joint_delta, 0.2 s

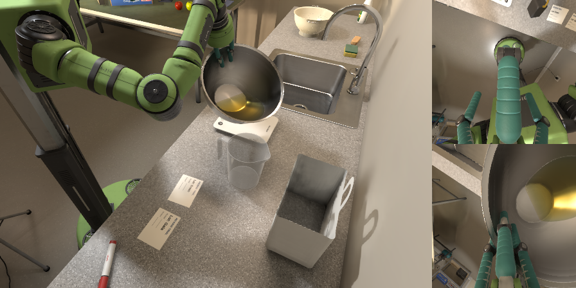R joints 70 41 -43 102 78 -101 37, 537 -167 284, 28 29 -91, 27 -94 -22, 24. L joints 123 3 -75 83 -57 109 -90, 347 -57 449, 0 0 -100, 0 -100 0, 102. Torso joints 855. Camera 274 -881 673, 22 67 -71, 95 -31 0

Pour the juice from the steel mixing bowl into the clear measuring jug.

R501519529498511505562476 L500501500504501499503500
